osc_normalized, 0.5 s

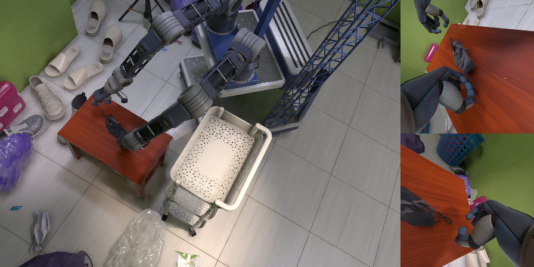R 810 67 401, 3 1 -100, 100 0 3, 12, tips 14 22 90, 14 55 91, 5 36 62, -8 34 55. L 729 300 381, -13 20 -97, -54 81 24, 0, tips 15 -30 91, 17 -41 91, 6 -38 54, -8 -35 48. Camera 794 878 1842, -25 -35 -90, -95 28 16

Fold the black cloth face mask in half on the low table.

[0.026, 0.072, -0.100, -0.006, 0.055, -0.294, 0.72, 0.000, 0.008, 0.000, 0.002, 0.008, 0.001, 0.000, -0.001, 0.007, 0.000, 0.000, 0.000, 0.000, 0.000, 0.000, 0.000, 0.000, 0.000, 0.99, 0.000, 0.000, 0.000, 0.000, 0.000, 0.000, 0.000, 0.000, 0.000, 0.000, 0.000, 0.000]
